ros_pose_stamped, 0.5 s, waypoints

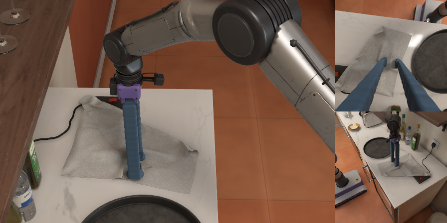R 648 -603 937, -1 0 -100, 0 100 0, 43. Camera 508 482 2085, 3 -75 -66, -100 -3 -1
pose: {position: {x: 0.6481, y: -0.6028, z: 0.9366}, orientation: {x: 0.000, y: -1.000, z: -0.002, w: 0.003}}
gripper: {position: 0.0429}

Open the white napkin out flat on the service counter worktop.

pose: {position: {x: 0.6485, y: -0.6028, z: 0.9368}, orientation: {x: 0.000, y: -1.000, z: -0.002, w: 0.003}}
gripper: {position: 0.0330}
